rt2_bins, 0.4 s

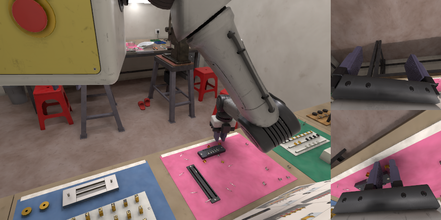R 293 -519 31, 0 0 -100, -1 -100 0, 18. L 537 187 182, 0 0 -100, 0 -100 0, 94. Base. Camera -339 -189 554, 86 -11 -51, -10 -99 3

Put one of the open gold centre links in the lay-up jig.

0 128 128 127 128 128 128 205 128 128 128 128 128 128 0 128 128 128
